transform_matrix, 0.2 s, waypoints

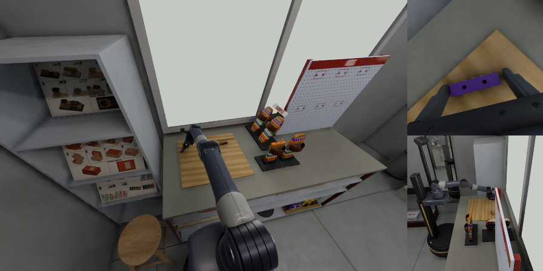R 784 138 25, 21 40 -89, 89 -45 0, 97. Base. Head -12 43. Camera 24 137 843, 72 -15 -68, -20 -98 0
matrix: 0.399 0.893 0.208 0.784 0.797 -0.450 0.403 0.138 0.454 0.005 -0.891 0.025; gripper: 0.097
base: 0.000 0.000 0.000
head: -0.205 0.749

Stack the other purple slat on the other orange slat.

matrix: 0.395 0.897 0.198 0.784 0.799 -0.442 0.407 0.138 0.453 -0.003 -0.892 0.025; gripper: 0.070
